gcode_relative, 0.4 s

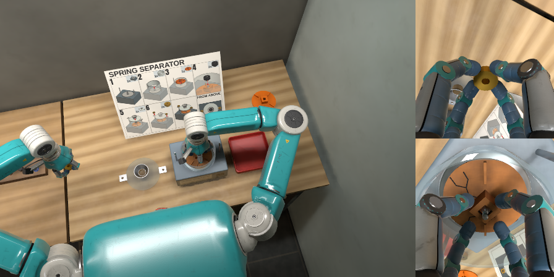R 361 -161 127, 0 0 -100, 100 0 0, 35, tips 0 -24 123, 24 0 123, 0 24 123, -24 0 123. L 374 273 200, 0 0 -100, 37 93 0, 20, tips 0 17 122, 15 0 122, 0 -17 122, -19 0 122. Base. Camera -77 -110 1246, 39 -8 -92, -21 -98 -1

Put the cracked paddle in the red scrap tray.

T1 G91 G1 X-0.1 Y0.3 Z-9.2 A0.0 B0.0 C0.0 S34.5
T2 G91 G1 X0.0 Y0.0 Z0.0 A0.0 B0.0 C0.0 S5.3
